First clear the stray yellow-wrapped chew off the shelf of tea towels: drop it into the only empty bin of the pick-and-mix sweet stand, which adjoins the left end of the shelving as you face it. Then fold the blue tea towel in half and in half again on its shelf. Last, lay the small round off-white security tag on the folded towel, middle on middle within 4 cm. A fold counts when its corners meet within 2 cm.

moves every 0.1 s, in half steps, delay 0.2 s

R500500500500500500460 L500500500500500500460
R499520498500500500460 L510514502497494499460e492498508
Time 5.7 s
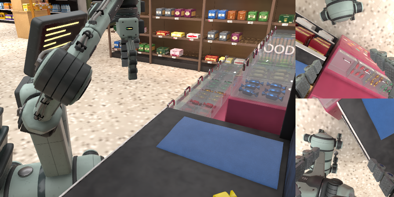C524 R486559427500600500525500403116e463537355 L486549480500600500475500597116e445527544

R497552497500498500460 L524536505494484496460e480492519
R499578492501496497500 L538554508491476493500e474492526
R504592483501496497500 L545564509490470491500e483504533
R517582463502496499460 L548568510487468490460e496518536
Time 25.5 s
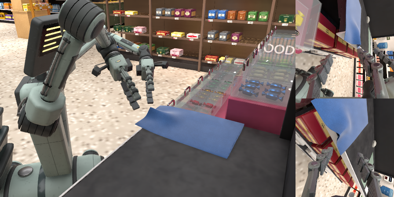C524 R489586433546557432516419443062e462514398 L502596467513540409512408462066e436557583

R488514496478484509500e504498531 L495514472485474521500
R488514498476484510500e491492534 L494512476488478518500
R488512498476484510500e478486540 L495508483491484515500
R488514496478484509500e485490537 L496504491
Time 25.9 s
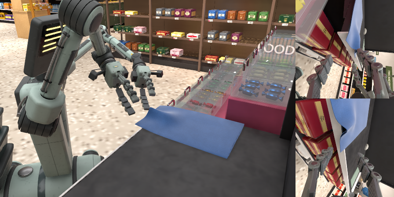C524 R486589433551548429527412461062e461513406 L501599461525533409532409475066e436558583

R490518496480486509500e501500534
R498534494485492506500e516510532 L500500500500500500500
R504544494493496503500e521514530
R505530496
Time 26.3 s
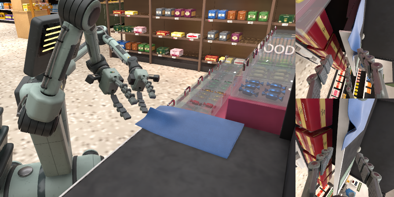C524 R484594432556540427535409477062e460513414 L500599460527532409536409479066e437558583

hold
hold
hold
R517500489501508502500 L512468497508500499500
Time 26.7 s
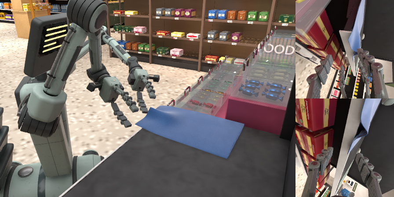C524 R485598431556539427536409479062e462514416 L500599460527532409536409479066e436558583

R532500478500514500500 L523436493516500498500
R534502473500512500500 L535420481523502497500
R528500479500506500500 L544422471526502495500
R526498485 L557442450531500496500
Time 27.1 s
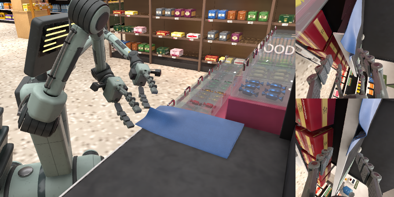C524 R489598428551540424535409476062e465516412 L503590458527539412535411471066e435543574

R522498486 L565468432533500495500
R513500490500500500500 L570488423530500494500
R506500498 L568500424526500495500
L561514429522500495500
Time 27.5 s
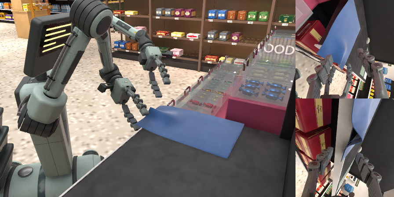C524 R495598424549540423535410475062e466516409 L518579444528559425532420449066e440525547

L555526434517500495500
L546530444514500496500e533506413
L536526457510500498500
L520516476
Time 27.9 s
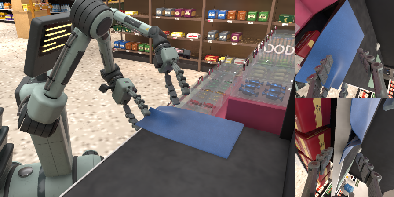C524 R495598425549540423535410475062e466516409 L530583430528570434530428437066e449524524

L508508494
L501502502499498498500
hold
hold
